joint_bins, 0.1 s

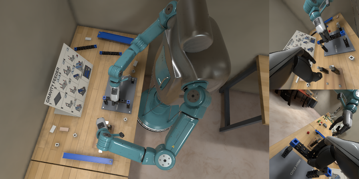R joints 35 4 -52 88 41 -70 -20, 402 85 149, -1 1 -100, 28 96 0, 15, tips 16 30 124, 21 60 125, 4 61 125. L joints 51 51 -53 86 93 -65 -52, 487 260 209, 0 0 -100, -33 95 0, 23, tips 15 -20 124, 15 -73 126, 7 -44 74. Torso joints 405. Base. Camera 382 450 1282, -9 -35 -93, -99 12 5

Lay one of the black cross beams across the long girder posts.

128 128 128 127 128 128 128 1 128 128 128 128 128 128 128 128 128 128 128 128 128 128 128 128 62 128 128 128 128 128 128 128 128 128 128 128 128 128
